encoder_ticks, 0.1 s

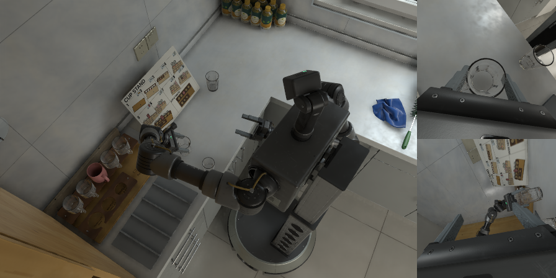R joints -27 19 -45 137 22 0 -93, 342 -84 195, 90 39 20, 12 21 -97, 110. L joints 92 18 -132 71 -27 51 -144, 544 116 73, -37 -54 -76, -83 56 1, 75. Torso joints 762. Base. Camera -80 587 1468, 34 -35 -87, -78 -63 -5
1743,2265,1541,3602,2301,2053,989,110,3090,2255,541,2851,1742,2625,414,75,762,0,0,2048

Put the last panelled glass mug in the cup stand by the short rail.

1742,2266,1541,3602,2301,2054,989,110,3107,2262,545,2869,1736,2624,420,65,762,0,0,2048
